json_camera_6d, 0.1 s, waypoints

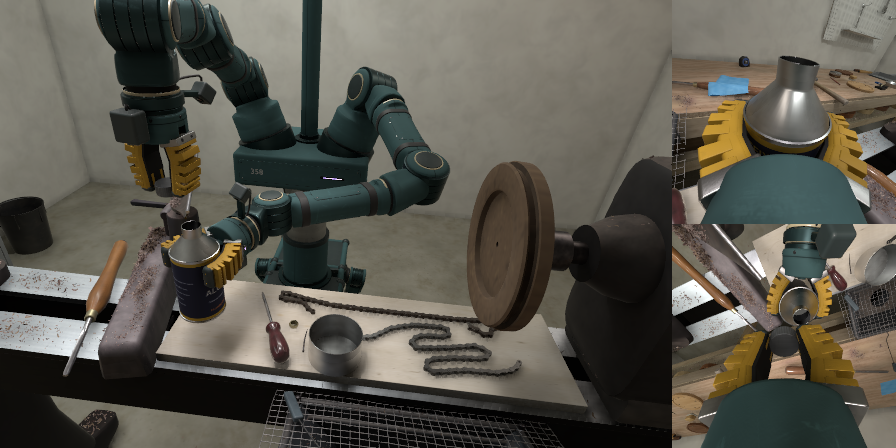R -226 -57 527, -6 86 51, 95 20 -22, 27. L -215 61 573, -50 41 -76, -86 -29 41, 64. Camera 517, 6 -86 -50
{"right": {"position": [-0.226, -0.057, 0.527], "rotation": [0.292, -0.469, 0.833, 0.955, 0.197, -0.223], "gripper": 0.027}, "left": {"position": [-0.215, 0.061, 0.573], "rotation": [0.056, -0.863, -0.503, -0.865, -0.294, 0.408], "gripper": 0.064}}

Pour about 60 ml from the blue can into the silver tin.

{"right": {"position": [-0.226, -0.058, 0.527], "rotation": [0.305, -0.467, 0.830, 0.951, 0.201, -0.236], "gripper": 0.004}, "left": {"position": [-0.170, 0.064, 0.560], "rotation": [0.050, -0.854, -0.517, -0.859, -0.301, 0.414], "gripper": 0.055}}
